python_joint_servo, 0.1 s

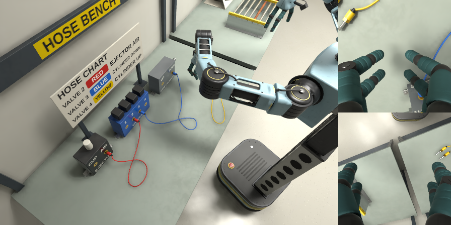R joints 103 47 -69 108 -71 115 157, 404 -178 315, 0 0 -100, 0 100 0, 112, tips 19 -66 131, 19 66 131, -19 66 131, -19 -66 131. L joints 93 41 -98 85 -86 86 133, 530 209 104, -4 1 -100, 1 100 1, 32, tips 19 24 131, 19 -24 131, -19 -24 131, -19 24 131. Torso joints 706. Base. Camera 0 843 913, 44 -36 -82, -63 -78 1
right.servo_j([1.790, 0.815, -1.211, 1.882, -1.241, 2.007, 2.740])
right.gripper.move(0.112)
right.move_thumb(0.019, -0.066, 0.131)
right.move_index(0.019, 0.066, 0.131)
right.move_middle(-0.019, 0.066, 0.131)
right.move_ring(-0.019, -0.066, 0.131)
left.servo_j([1.626, 0.714, -1.707, 1.478, -1.505, 1.508, 2.315])
left.gripper.move(0.032)
left.move_thumb(0.019, 0.024, 0.131)
left.move_index(0.019, -0.024, 0.131)
left.move_middle(-0.019, -0.024, 0.131)
left.move_ring(-0.019, 0.024, 0.131)
torso.move(0.706)
base.move(0.000, 0.000, 0.000)

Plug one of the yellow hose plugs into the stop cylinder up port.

right.servo_j([1.799, 0.809, -1.208, 1.872, -1.236, 2.015, 2.739])
left.servo_j([1.656, 0.676, -1.743, 1.644, -1.462, 1.531, 2.180])
torso.move(0.702)
